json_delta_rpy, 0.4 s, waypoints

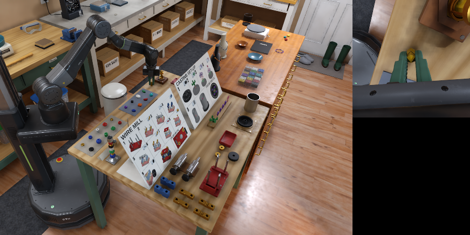R 654 241 25, 0 0 -100, 98 -22 0, 12. Base. Camera 468 -1245 1064, 18 72 -67, 98 -20 5

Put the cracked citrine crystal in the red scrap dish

{"arm": {"position": {"x": -2.9, "y": -2.6, "z": 37.4}, "rotation": {"roll": 0.1, "pitch": 0.1, "yaw": 0.5}, "grip": 0.00}}
